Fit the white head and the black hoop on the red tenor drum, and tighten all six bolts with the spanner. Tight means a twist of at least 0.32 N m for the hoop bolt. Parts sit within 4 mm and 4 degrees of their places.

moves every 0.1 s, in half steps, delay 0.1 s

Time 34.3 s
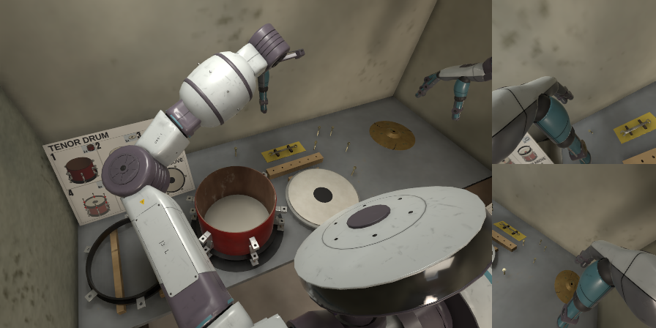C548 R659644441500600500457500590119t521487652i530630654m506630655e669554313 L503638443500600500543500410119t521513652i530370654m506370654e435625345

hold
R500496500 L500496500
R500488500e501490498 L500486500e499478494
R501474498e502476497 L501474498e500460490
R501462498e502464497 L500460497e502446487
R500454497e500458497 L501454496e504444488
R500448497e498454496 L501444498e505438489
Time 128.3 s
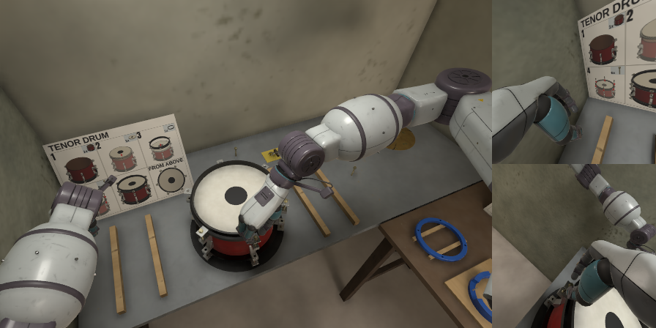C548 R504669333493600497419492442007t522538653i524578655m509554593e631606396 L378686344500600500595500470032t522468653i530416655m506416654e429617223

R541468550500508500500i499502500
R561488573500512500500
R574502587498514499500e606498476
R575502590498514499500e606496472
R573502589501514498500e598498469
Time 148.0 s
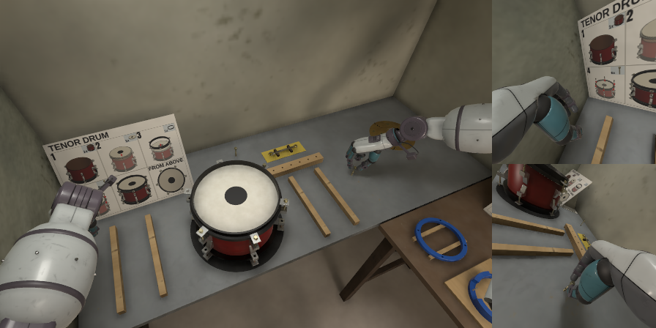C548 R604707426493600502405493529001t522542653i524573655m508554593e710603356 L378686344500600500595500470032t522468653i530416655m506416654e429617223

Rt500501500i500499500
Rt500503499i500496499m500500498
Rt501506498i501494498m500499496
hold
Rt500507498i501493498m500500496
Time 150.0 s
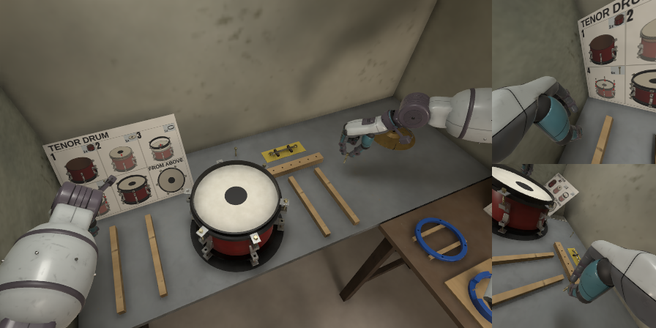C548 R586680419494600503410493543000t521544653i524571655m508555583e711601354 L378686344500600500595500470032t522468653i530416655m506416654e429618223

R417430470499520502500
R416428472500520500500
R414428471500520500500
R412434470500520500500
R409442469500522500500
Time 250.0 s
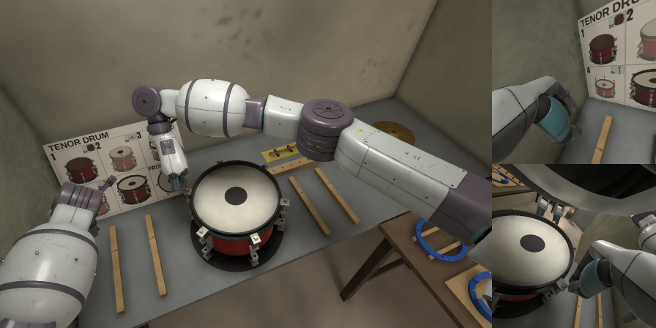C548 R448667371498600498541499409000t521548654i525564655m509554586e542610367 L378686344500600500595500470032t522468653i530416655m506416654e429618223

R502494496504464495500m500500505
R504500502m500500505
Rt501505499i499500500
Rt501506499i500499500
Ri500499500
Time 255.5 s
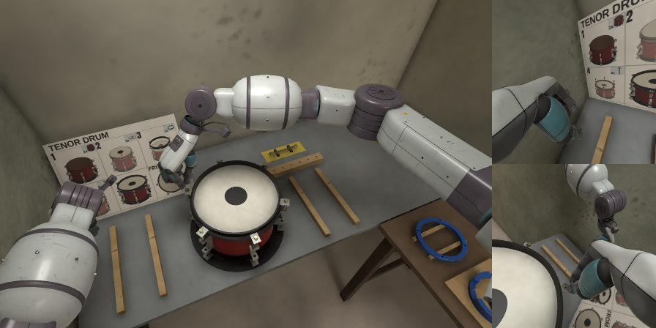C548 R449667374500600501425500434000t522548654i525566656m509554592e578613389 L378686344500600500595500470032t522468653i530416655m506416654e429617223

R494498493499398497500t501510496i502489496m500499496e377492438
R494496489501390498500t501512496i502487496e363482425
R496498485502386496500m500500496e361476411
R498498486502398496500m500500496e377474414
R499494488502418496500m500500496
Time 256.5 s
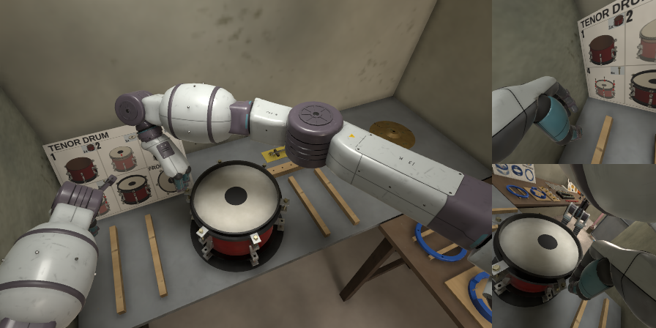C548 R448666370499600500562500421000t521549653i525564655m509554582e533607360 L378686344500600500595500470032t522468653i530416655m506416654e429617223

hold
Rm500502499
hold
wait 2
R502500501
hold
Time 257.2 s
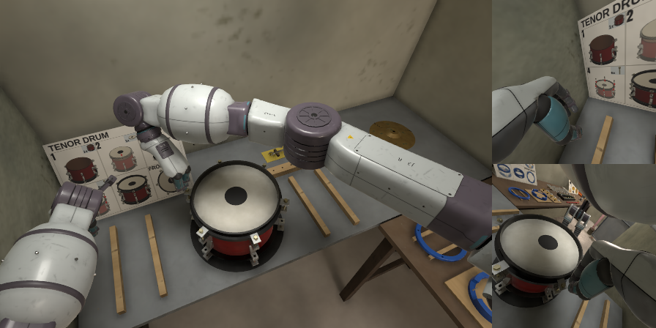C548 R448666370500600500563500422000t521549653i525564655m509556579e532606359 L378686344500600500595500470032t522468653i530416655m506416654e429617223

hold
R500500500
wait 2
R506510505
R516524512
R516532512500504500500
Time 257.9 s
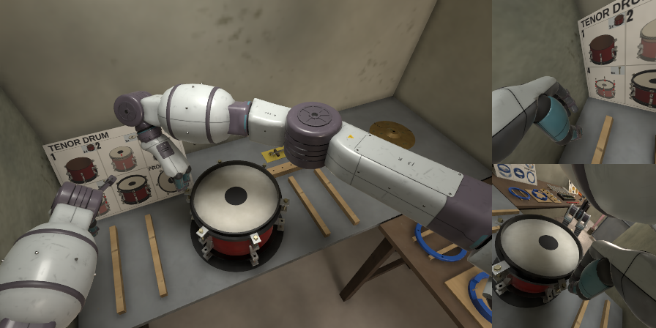C548 R449666370500600500563500422000t521549653i525564655m509556579e533607359 L378686344500600500595500470032t522468653i530416655m506416654e429617223

R508530506500512500500
R501520503500542500500e533508529
R499518502502582501500e571508562
R498516504500608500500i502490496e609516584
R499516506497618503500e629522593
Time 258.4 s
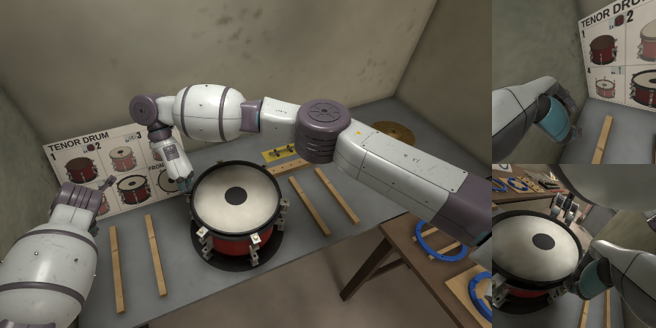C548 R451671372501600502536501407000t521549653i525563655m509556579e542609367 L378686344500600500595500470032t522468653i530416655m506416654e429617223

R499516506497618503500t502512496i502489496e637518586
R499516506496612503500e634506571
R500516504497604505500e616496558
R500516504497592505500e601486545
R500516504498582504500e581476531
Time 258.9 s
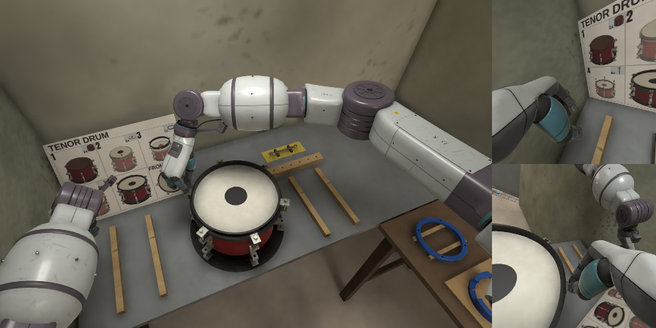C548 R450671372502600501441502419000t521549653i525564655m509556579e572609386 L378686344500600500595500470032t522468653i530416655m506416654e429617223

R500516504498576504500e562464522
R502516505498570504500e548456516
R502516505499562502500e533452509
R500516504499560502500
R501516503500560500500
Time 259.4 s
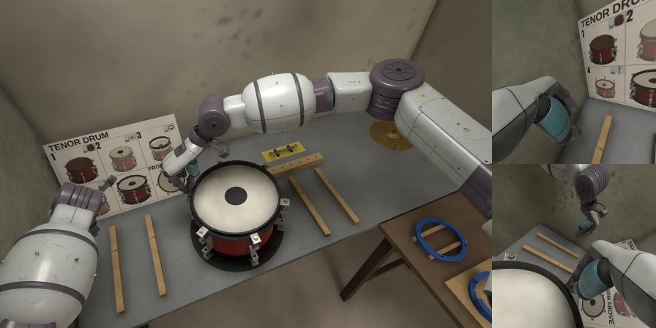C548 R450671372501600500404501473000t521549653i525563655m509556579e585597392 L378686344500600500595500470032t522468653i530416655m506416654e429617223

R503516504500560500500e508492502
R503516503502560501500e509536504
R503516503502562501500e503562503
R503516503503566499500e487550499
R501516503501576498500e467526491
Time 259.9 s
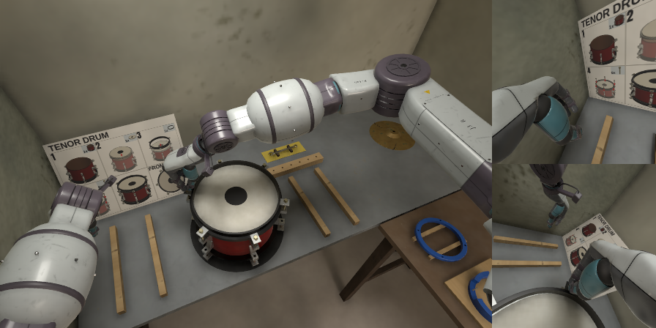C548 R450671373500600499402500521000t520549653i525563655m509556579e587598392 L378686344500600500595500470032t522468653i530416655m506416654e429617223

R501516503501586498500e452510484
R501516503501596498500e430506476
R502516501502608496500e410508465
R502516501502618496500e391514454
R502516501504622495500e385520444
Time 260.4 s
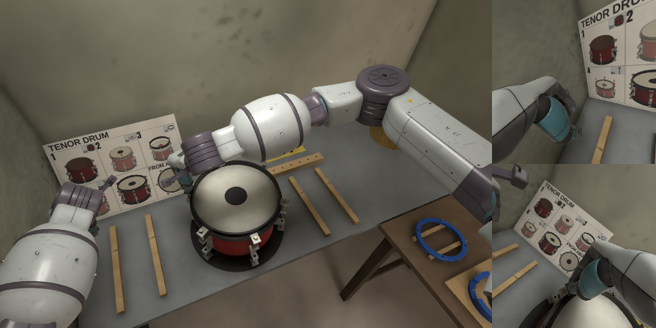C548 R451671373498600498452501587000t521549653i525563655m509556579e574601388 L378686344500600500595500470032t522468653i530416655m506416654e429618223

R501508498504596495500e408518451
R501494498503550495500
R500486500502488496500
R504484502502428496500
R505486504503392499500t502510497i502491497m500499501
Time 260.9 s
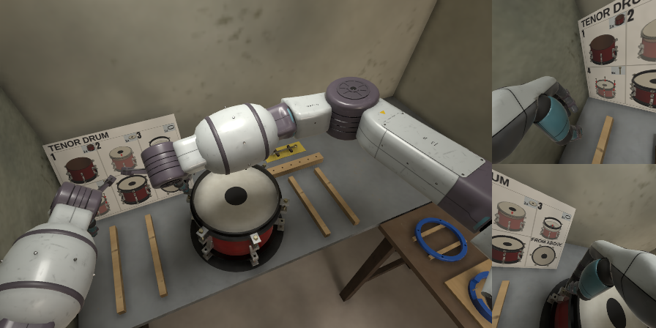C548 R450670373499600499508501600000t521549653i525563655m509556579e559603380 L377687344500600500595500470032t522468653i530416655m506416654e429617223

R505492504500380500500t501503499i500499499m500499506
R503496503499386502500t501494500i498511501m500500507e606502543
R498498504498398504500t501492500i498512500m500498510e587496532
R497498503497408503500t500492501m500499509e567486522
R497500503497418503500i499504500
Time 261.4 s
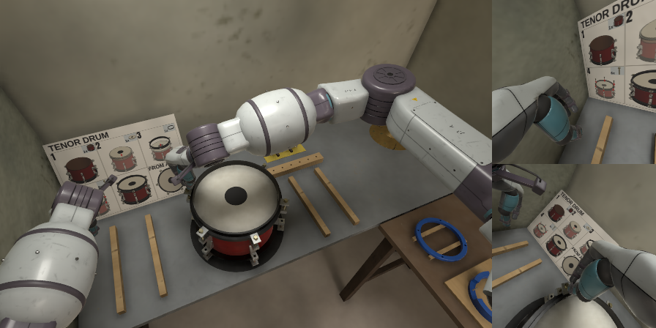C548 R451668374501600501423500563000t522546653i524571655m509555586e582601391 L378686344500600500595500470032t522468653i530416655m506416654e429617223

R496496503496426503500
R498498504496432503500t500499500e520508505
R496498505496434503500t500503500i500497500
R494498504497434501500t500506500i501494500
R496502500497434501500i501494500
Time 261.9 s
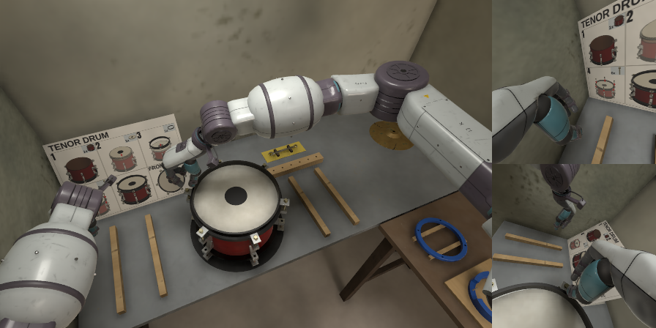C548 R451668374501600501400501507003t521541653i524575655m509554592e588601393 L378686344500600500595500470032t522468653i530416655m506416654e429617223

R494500499497434501500t500505500i501493500
R496498500497432501500t500505500i501494500
R495498497498426499500t500505500
R495498497498422499500t500504499i501494498
R494498495499414497500t500505499m500500498
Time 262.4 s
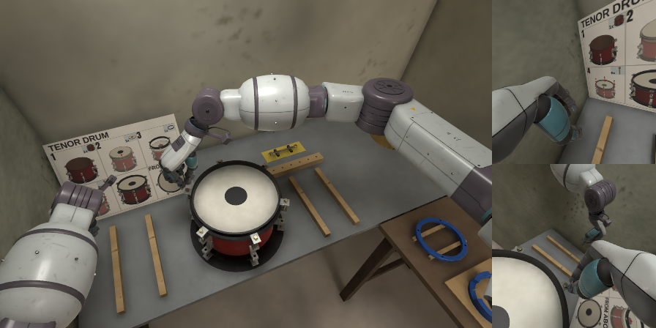C548 R450667374500600501418500443000t521549654i525566656m509554593e581611390 L378686344500600500595500470032t522468653i530416655m506416654e429617223

R494498495499406497500t500503499i500499500m500500499
R491498491501396498500e375494437
R494498489501390498500m500500501e363478425
R495496487502388496500t500506498i500498499e362470412
R499496488502402496500t500507498i500496499m500501500e383472415
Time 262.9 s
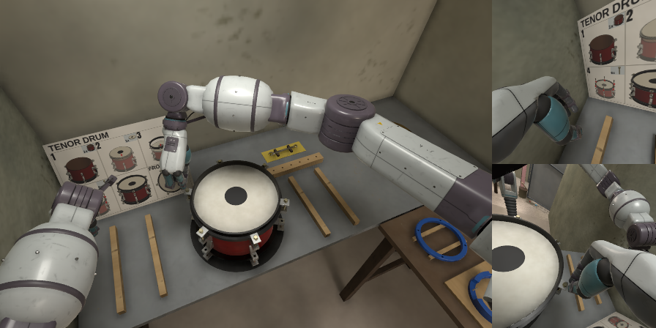C548 R448667373498600500490500400000t521548654i525565655m509554592e555613377 L378686344500600500595500470032t522468653i530416655m506416654e429618223

R501496489502420496500t500506499i500497499m500500499e412478428
R503496493502430496500t501503499i500501500e433480440
R503500493504440495500m500500501e449474452
R502498496503466497500t501503499e470476475
hold
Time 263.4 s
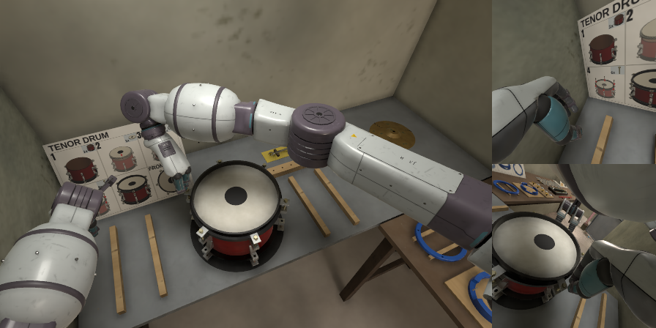C548 R449667371499600499558500419000t521548654i525564655m509554591e534608361 L378686344500600500595500470032t522468653i530416655m506416654e429618223

R502500501
hold
hold
R505508504
R515522511
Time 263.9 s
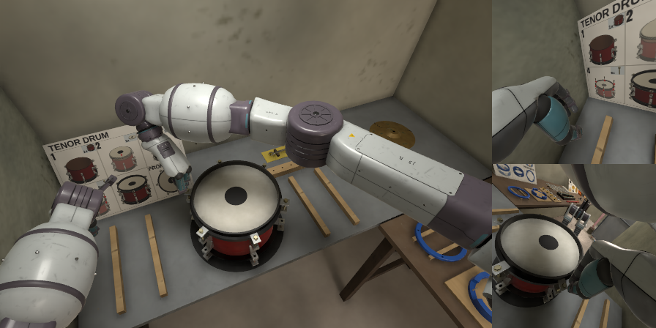C548 R449666371500600500562500422000t521548654i525564655m509555592e533606360 L378686344500600500595500470032t522468653i530416655m506416654e429617223

R516532512501502498500
R509532509500508500500
R501522503500538500500e528510526
R497516501500578500500e566510557
R498516504500608500500e603518583
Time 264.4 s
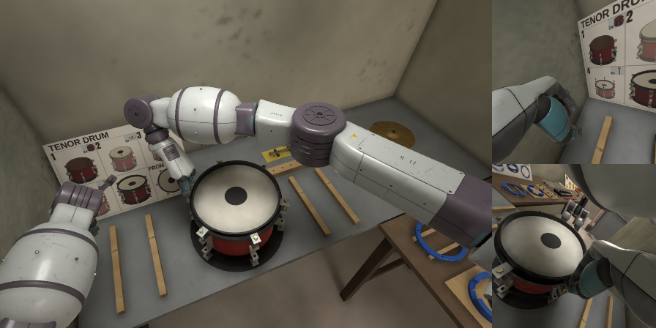C548 R451671372500600501553501415000t521548654i525563655m509555592e537609364 L378686344500600500595500470032t522468653i530416655m506416654e429617223

R498516504497618501500e630522591
R497516505497618503500e635516585
R497516505496612505500t502514496i502489496m500500497e634508573
R497516505497604505500t501511497i501492497m500499496e621498558
R499516506498594504500e603488544
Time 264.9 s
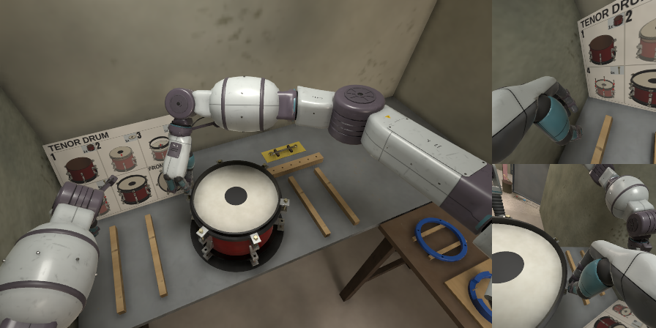C548 R451671372502600502458502409000t521548654i526563654m509555592e566610384 L378686344500600500595500470032t522468653i530416655m506416654e429618223

R500516504498584504500m500500496e582476532
R500516504498578504500e564464523
R500514504498570504500m500501497e550458516
R500516504498562504500e531454510
R498514504501558503500
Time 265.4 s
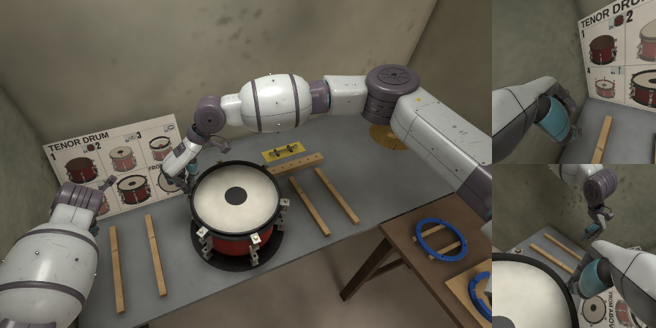C548 R450671373501600500407501462000t520547654i526561654m509555586e584601391 L378686344500600500595500470032t522468653i530416655m506416654e429617223

R501514503502558501500
R501516503500560500500e508490502
R502516501500562500500e509534504
R502516501502564501500e503562503
R502516501502566501500e494552499
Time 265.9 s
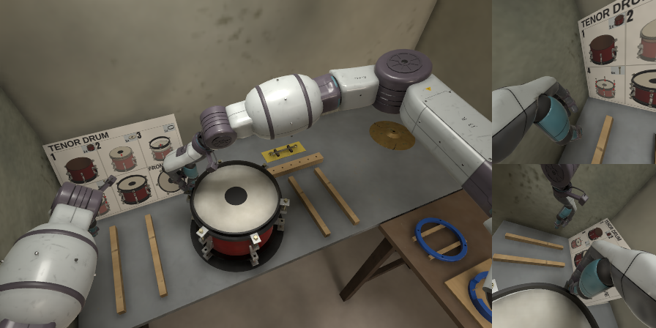C548 R450671373501600499401501514000t518548654i526560654m509555585e587595392 L378686344500600500595500470032t522468653i530416655m506416654e429617223

R503516499502574501500t503504499i499504501m500499502e475528493
R503516499503584499500m500499504e454510485
R502516496501596498500m500500505e433508478
R502516496501608498500m500500505e410510467
R502514496503618499500t504509498i502492497m500500499e393514455
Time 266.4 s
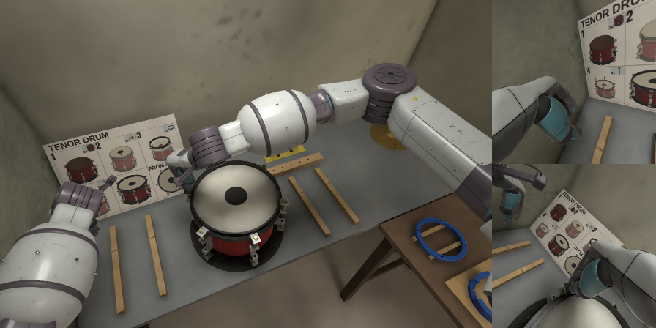C548 R451671374499600498434501575000t518550653i525564655m509554589e579601390 L378686344500600500595500470032t522468653i530416655m506416654e429617223

R500514496503622497500m500500497e385520444
R498508495503600495500e403520448
R496496494503554495500m500500497e443506467
R495488497503494497500t504502500i499502501m500500499
R497484501503434499500m500500502e553490529
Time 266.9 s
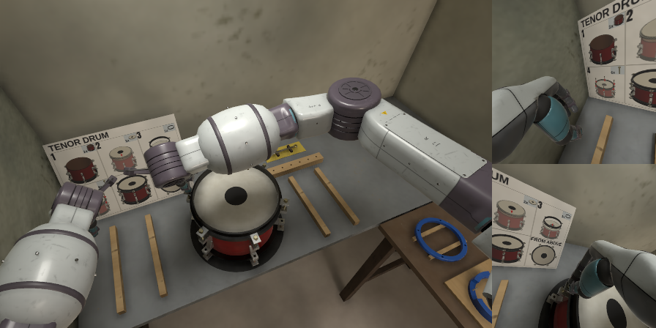C548 R451671373499600499514501599000t518549654i526562654m509554587e558604380 L378686344500600500595500470032t522468653i530416655m506416654e429618223

R505488504501396498500t503503499i499503501m500500503e594492548
R506490505500380500500t503499500i499505501m500500504e612492552
R503492504499384502500t502494499i498509500m500500504e610494544
R501500503498396504500t502492499e590500533
R497500503497406503500i499509499e569488523
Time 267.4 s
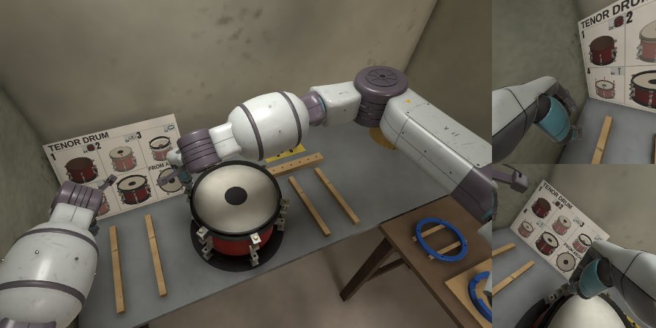C548 R451668374501600501444500583000t520548654i525566655m509554590e577601389 L378686344500600500595500470032t522468653i530416655m506416654e429617223

R497500503497416503500t500496500
R496496503496426503500i500503500
R498496504496432503500e522508506
R496498503496434503500t500501500i500499500
R496498503496434503500t500505500i500496500
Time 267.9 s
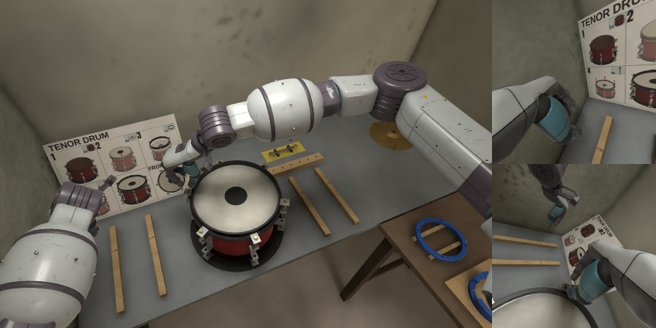C548 R450668374501600501401501514004t521541653i524576655m509554592e588600393 L378686344500600500595500470032t522468653i530416655m506416654e429617223

R496502500497434501500i500495500
R496500500497434501500t500504500i500495500
R494500499498432499500t500504500i501495500
R494498499498428499500t500504500i501495500
R495498497498422499500i501495500
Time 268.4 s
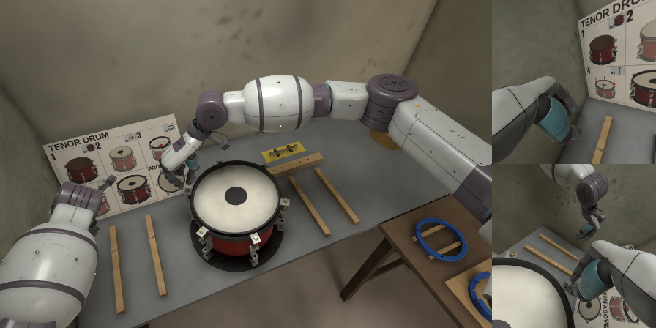C548 R450668374500600501410500456000t521546653i524570655m509554592e584609391 L378686344500600500595500470032t522468653i530416655m506416654e429617223

R495500496498416499500t500504500
R493500492499406497500t500502499i500497499e395512451
R493498490501398498500t501506498i501493498m500500498e376492440
R492496488501390498500t501511496i502488496m500499496e364480423
R494496489502386496500t501512496i502487496e361474409
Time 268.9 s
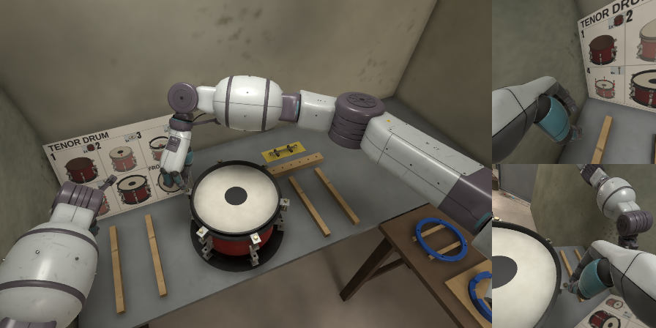C548 R449667373499600500468500405000t521549653i525566655m509554592e562615381 L378686344500600500595500470032t522468653i530416655m506416654e429617223

R499498488502398496500m500500496e379474413
R501496489502418496500m500500496e409476429
R503494493502430496500m500500496e431476439
R503498493504440495500m500500496e446474451
R502498496503464497500m500500496e471478473
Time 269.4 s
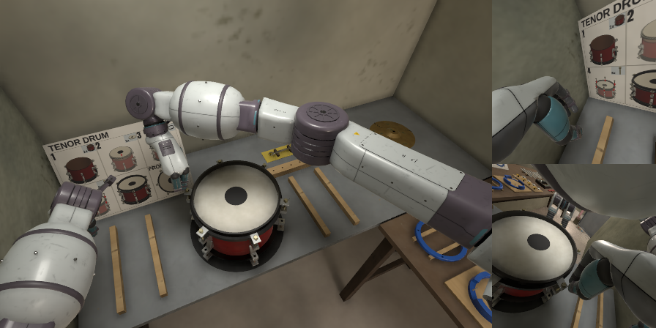C548 R448667371498600499544500410000t521549653i525564655m509554586e537609363 L378686344500600500595500470032t522468653i530416655m506416654e429617223

R499498497m500500496
Rm500501497
Rm500501498
Rm500502498
hold
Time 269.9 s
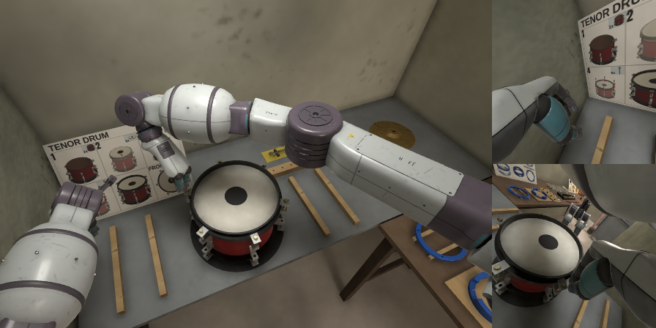C548 R449667371500600500562500422000t521549653i525564655m509555580e533606360 L378686344500600500595500470032t522468653i530416655m506416654e429617223

R502502501
R510514507
R516528514
R514534513500506500500
R506528505500520500500e517512517
R500518500500558500500e545506541
